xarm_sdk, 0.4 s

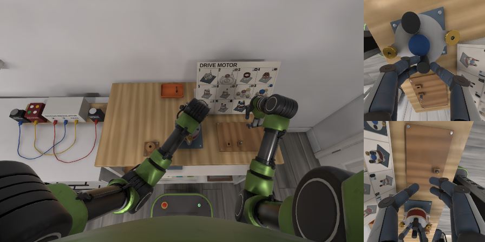R 477 -314 1041, 0 0 -100, -98 -22 0, 20, tips 0 -19 145, 12 18 146, -12 18 147. L 490 -75 992, 0 0 -100, 95 -31 0, 20, tips 0 19 146, 12 -17 147, -12 -19 147. Base. Head 0 62. Camera 98 -2 1756, 47 0 -88, 0 -100 0
right.set_servo_cartesian([477.3, -313.6, 1041.4, 179.8, 0.0, -77.5])
right.set_gripper_position(135)
right.move_thumb(0.0, -19.2, 145.2)
right.move_index(11.5, 17.9, 146.5)
right.move_middle(-11.5, 18.1, 146.9)
left.set_servo_cartesian([490.0, -75.3, 992.5, -179.9, -0.1, 72.2])
left.set_gripper_position(136)
left.move_thumb(0.0, 19.2, 146.2)
left.move_index(11.5, -17.3, 147.1)
left.move_middle(-11.5, -18.7, 147.1)
base.move(0.0, 0.0, 0.0)
head.move(0.0, 62.0)

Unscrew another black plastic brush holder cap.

right.move_index(11.5, 17.4, 146.1)
right.move_middle(-11.5, 18.7, 146.9)
left.set_servo_cartesian([489.9, -75.3, 992.3, -179.9, 0.2, 73.2])
left.set_gripper_position(21)
left.move_thumb(0.0, 8.5, 142.7)
left.move_index(11.5, -11.4, 144.6)
left.move_middle(-11.5, -10.8, 144.8)
base.move(0.0, 0.1, 0.0)
